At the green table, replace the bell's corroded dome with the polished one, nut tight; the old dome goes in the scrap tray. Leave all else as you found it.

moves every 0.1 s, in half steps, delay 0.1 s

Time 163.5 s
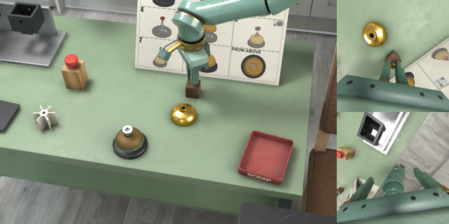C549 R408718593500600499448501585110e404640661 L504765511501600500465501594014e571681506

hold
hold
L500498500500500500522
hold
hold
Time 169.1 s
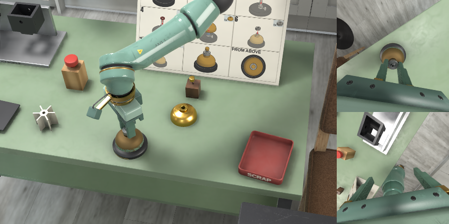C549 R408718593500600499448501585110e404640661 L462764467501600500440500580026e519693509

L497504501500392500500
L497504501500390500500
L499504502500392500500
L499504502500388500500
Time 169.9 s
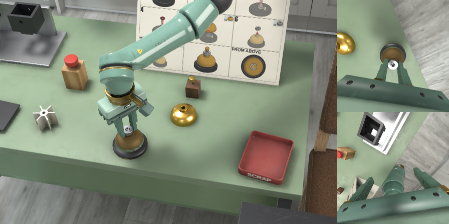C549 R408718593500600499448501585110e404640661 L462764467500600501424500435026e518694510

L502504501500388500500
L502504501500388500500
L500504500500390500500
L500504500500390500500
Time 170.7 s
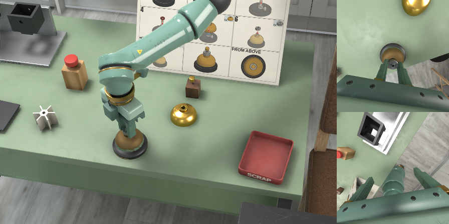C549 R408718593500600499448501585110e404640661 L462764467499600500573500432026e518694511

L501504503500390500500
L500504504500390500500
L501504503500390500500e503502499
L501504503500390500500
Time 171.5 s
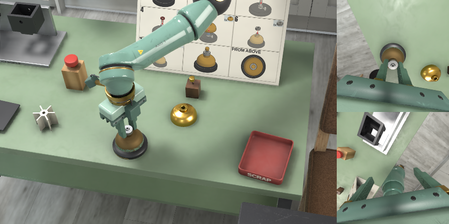C549 R408718593500600499448501585110e404640662 L462764467501600499564500577026e518696512

L498504503500474500510
L500500500
hold
hold
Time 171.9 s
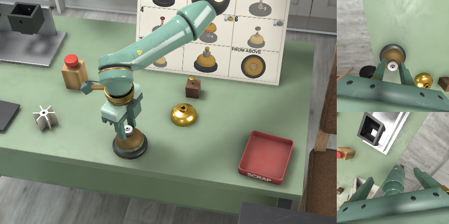C549 R408718593500600499448501585110e404640662 L462764468501600499550500587036e517696512

hold
hold
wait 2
L502498501500546500500
L502498501500592500500
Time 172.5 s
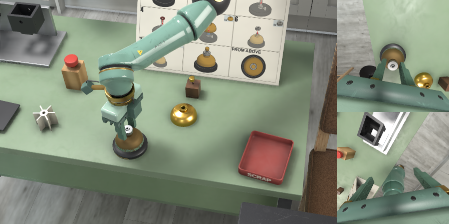C549 R408718593500600499448501585110e404640662 L462764468501600499554500584036e517696512

L502498501500606500500
L502496501500608500500
L500496500500610500500
L500498500500608500500
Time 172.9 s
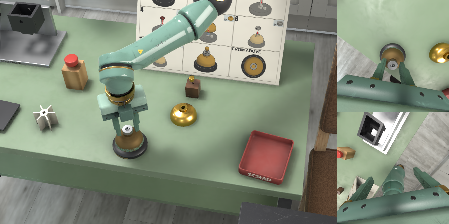C549 R408718593500600499448501585110e404640662 L462764468500600499598500518036e518696512

L500498500500608500500
L502496501500608500500
L502498501500608500500
L502500501500610500500
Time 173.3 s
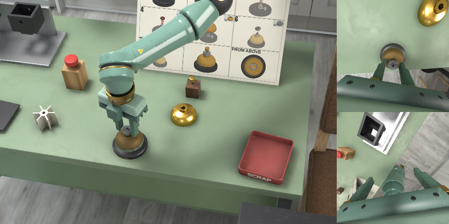C549 R408718593500600499448501585110e404640662 L462763468499600499580500439036e519695511

L500500500500608500500e498490496
L500498500500608500500
L500498500500608500500
L501500498500610500500
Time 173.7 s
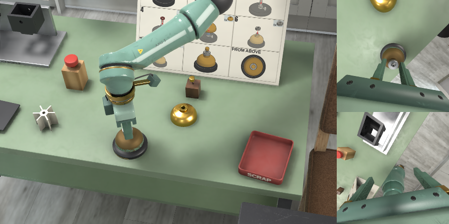C549 R408718593500600499448501585110e404639661 L462764467499600500509500400036e519694510

L501498498500610500500
L502498501500610500500
L502498501500608500500
L501498498500608500500
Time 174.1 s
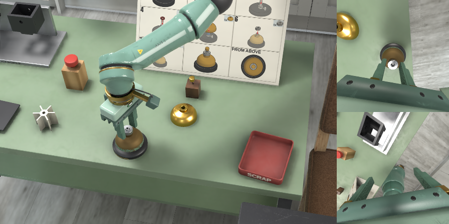C549 R408718593500600499448501585110e404640661 L462763467499600501432501427036e519694510

L502498501498610499500
L501498503500610500500
L502498501500610500500
L500498500499610502500
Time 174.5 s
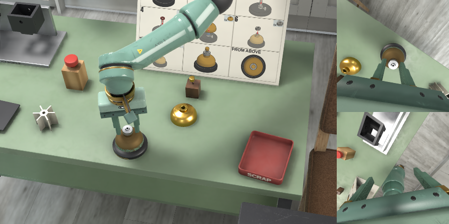C549 R408718593500600499448501585110e404640661 L462763467501600501400501501036e519693510

L500498500499608502500
L500498500500608500500
L500498500500608500500
L500498500500600500500
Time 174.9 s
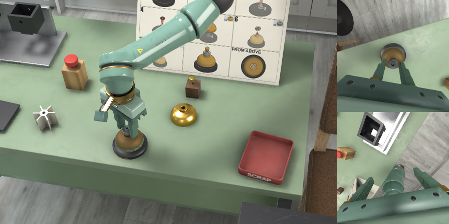C549 R408718593500600499448501585110e404639661 L462763467501600500434501575036e519693510

L501498498500562500500
L500498500500522500500
hold
L502498501500500500464
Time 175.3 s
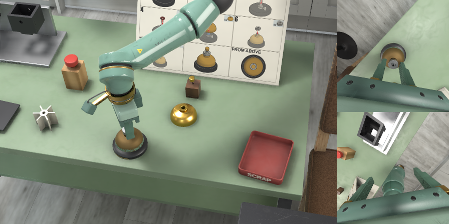C549 R408718593500600499448501585110e404640661 L462763467501600500467501594036e519693509

hold
hold
hold
L501500498500492500500
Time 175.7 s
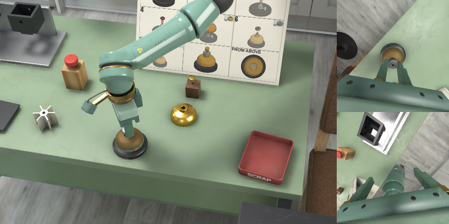C549 R408718593500600499448501585110e404640662 L462763467501600500467501594025e519693509

L500500500500452500500
L500502500500412500500e502498497
L503504499500394500500
L503504499500390500500
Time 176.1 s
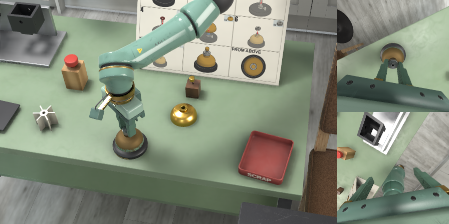C549 R408718593500600499448501585110e404640661 L462763467501600500437501578025e519692509

L503504499500390500500
L504504498500390500500
L503504499500390500500
L503504499500390500500
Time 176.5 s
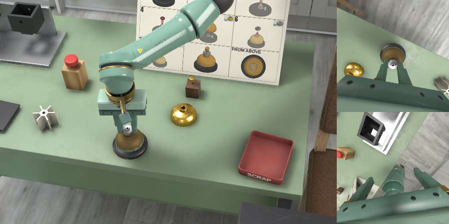C549 R408718593500600499448501585110e404640662 L462763467500600501400500495025e519693509

L503504499500390500500
L503504499500390500500
L503504499500390500500
L503504499500390500500
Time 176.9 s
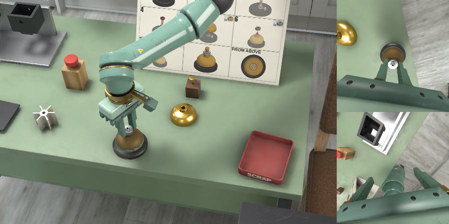C549 R408718593500600499448501585110e404640662 L462763467499600501437500422025e519694510

L503504499500390500500
L503504499500390500500
L503504499501390498500
L503504499501392498500e496496500
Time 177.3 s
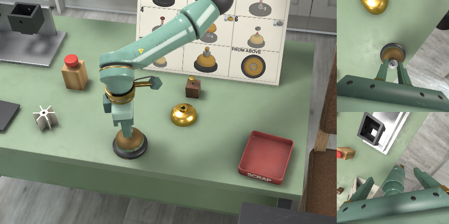C549 R408718593500600499448501585110e404640661 L462763467499600500516500401025e519694510

L503506499500390500500
L503506499500390500500
L503506499500390500500
L503504499500390500500
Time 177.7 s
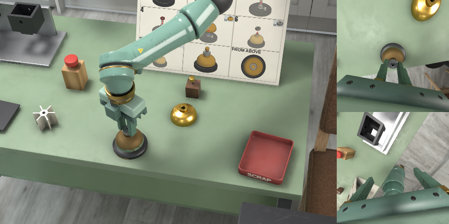C549 R408718593500600499448501585110e404640661 L462763467499600499584500445025e519694510

L503504499500390500500
L502504501500390500500
L500504500500390500500
L500504500500390500500
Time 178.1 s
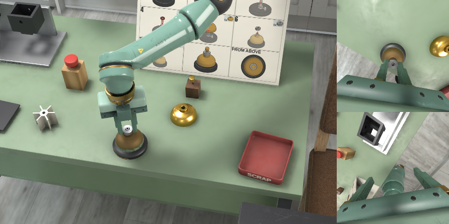C549 R408718593500600499448501585110e404640661 L462763467500600499597500526025e518695511

L502504501500392500500
L502504501500402500514
L502504501500440500511
L500500500
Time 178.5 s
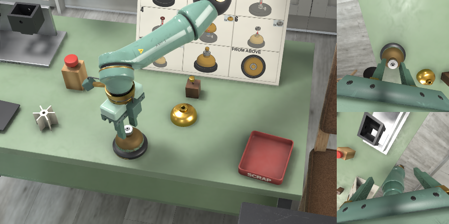C549 R408718593500600499448501585110e404640661 L462763467501600499553500585039e518696512

hold
L501498503500500500500
hold
hold
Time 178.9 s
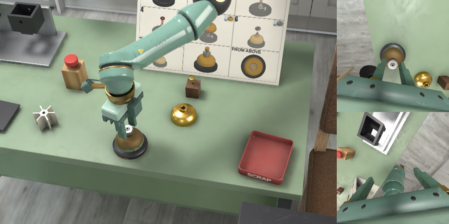C549 R408718593500600499448501585110e404640661 L462763468501600499550500587036e518696512

L500498500
hold
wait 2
L500500500500546500500
L502498501500592500500e507492493
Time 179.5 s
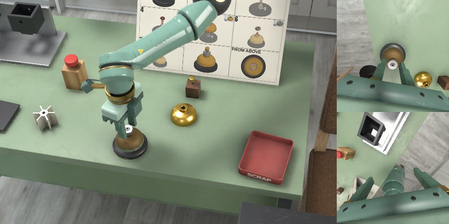C549 R408718593500600499448501585110e404640662 L462763467501600499550500587036e518696512

L502498501500608500500
L503500499500608500500
L500500500502608501500
L500498500500608500500
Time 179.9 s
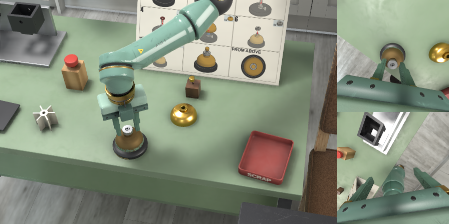C549 R408718593500600499448501585110e404640662 L462763467500600499598500518036e519695511

L499498502500610500500
L501500503500610500500
L502498501500608500500
L500498500500608500500
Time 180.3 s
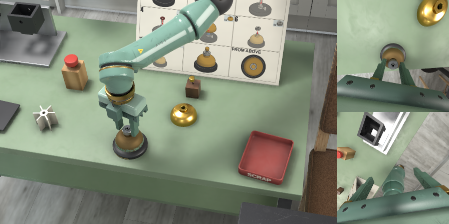C549 R408718593500600499448501585110e404640662 L462763468499600499579500439036e519695511

L500498500500608500500
L503498499500608500500
L503498499500610500500
L501498498500610500500
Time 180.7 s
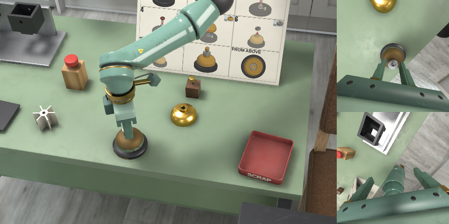C549 R408718593500600499448501585110e404640661 L463763467499600500508501400036e519694510

L500500500500608500500
L499500502500608500500
L499498502500608500500
L500498500500610500500
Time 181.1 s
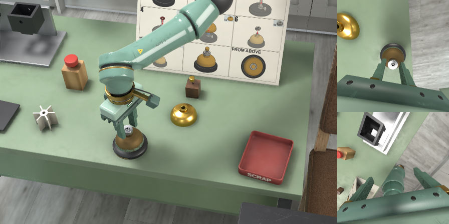C549 R408718593500600499448501585110e404640661 L462763467500600501432501427036e519694510

L503500499500608500500
L503500499499608502500
L500500500499608502500
L500500500500608500500
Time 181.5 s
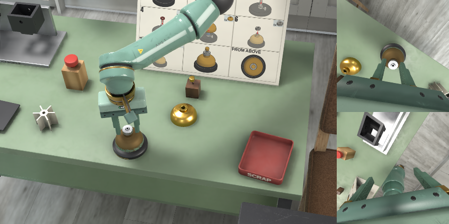C549 R408718593500600499448501585110e404640662 L462763467500600501400500501036e519693510

L500500500500608500500e500492496
L502498501500608500500
L502498501500610500500
L500498500500602500500
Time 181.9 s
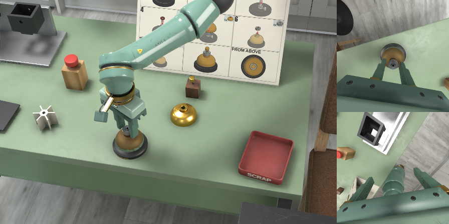C549 R408718593500600499448501585110e404640662 L462763467501600501433500575036e519692509

L499498502500562500500
L499500502500522500500
L502500501
L502498501499498502464
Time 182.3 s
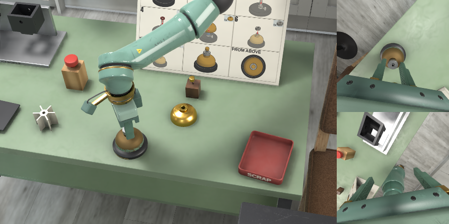C549 R408718593500600499448501585110e404640662 L462763467502600500467501594036e519692509

hold
hold
hold
L500500500500492500500
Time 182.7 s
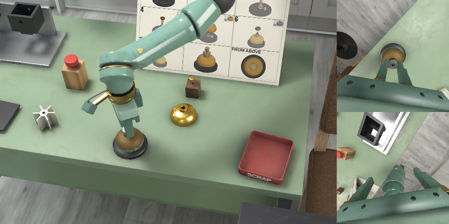C549 R408718593500600499448501585110e404640661 L462763467501600500466501594026e520693509

L500502500500454500500
L500504500500412500500
L500504500500396500500
L500506500500392500500
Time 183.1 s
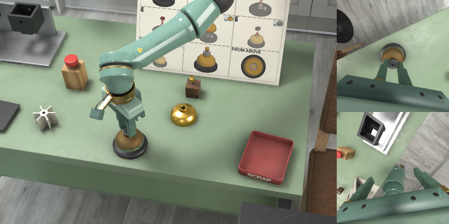C549 R408718593500600499448501585110e404640662 L462763467501600500429501570026e519693509

L500506500500390500500
L501506498500390500500
L501506498500388500500
L500506500500390500500
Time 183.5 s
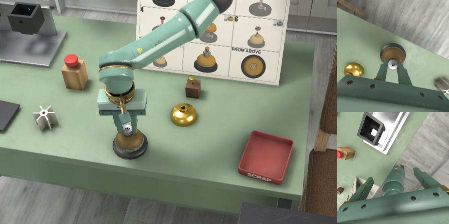C549 R408718593500600499448501585110e404640662 L462763467501600501400501495026e519693510

L500506500500390500500e501498498
L500506500500390500500
L501506498500388500500
L501504498500390500500
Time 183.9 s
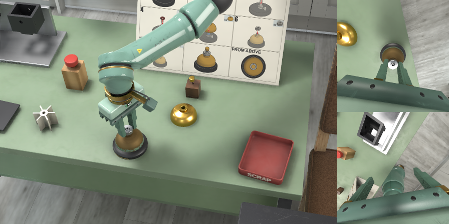C549 R408718593500600499448501585110e404640661 L462763467500600501437501422026e518693510

L501504498500390500500
L501504498500388500500
L501504498500388500500
L501504498500388500500
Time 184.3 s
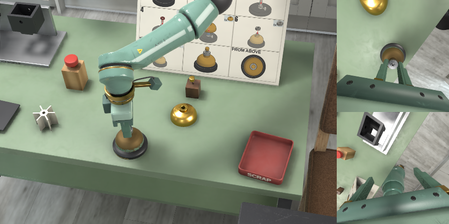C549 R408718593500600499448501585110e404640662 L462763467499600501505501400026e518694510

L501504498500390500500
L500504500500390500500
L500504500500388500500
L500506500500390500500
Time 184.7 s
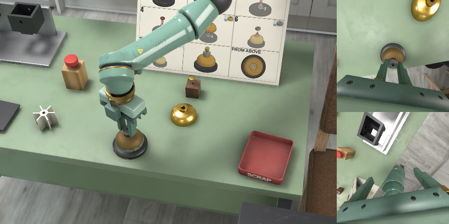C549 R408718593500600499448501585110e404640662 L462763467499600500584501446026e518695511

L502506501500390500500
L502506501500390500500
L500506500500388500500
L499506502500390500500e497498501
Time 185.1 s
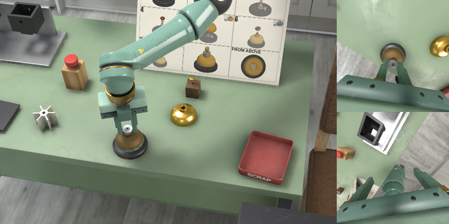C549 R408718593500600499448501585110e404640662 L462763467500600499597501526026e518696511

L500504500500392500500
L500504500500402500515
L500504500500440500510
L500502500500478500500
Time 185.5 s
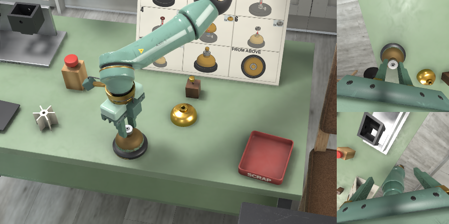C549 R408718593500600499448501585110e404640661 L462763467500600499553501585039e518696512

hold
hold
hold
hold
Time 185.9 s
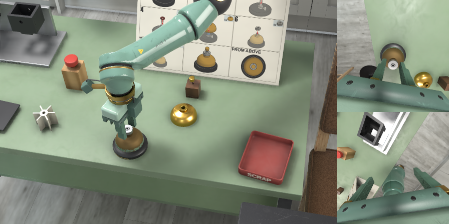C549 R408718593500600499448501585110e404640661 L462763467500600499550501587036e518696512

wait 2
L502498501500546500500
L502498501500592500500
L500498500500608500500
L499498502500610500500
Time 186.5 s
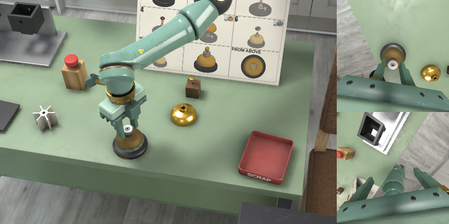C549 R408718593500600499448501585110e404640661 L462763467500600499576501565036e518696511

L499498502500608500500
L499498502500608500500
L502498501500608500500
L502498501500610500500
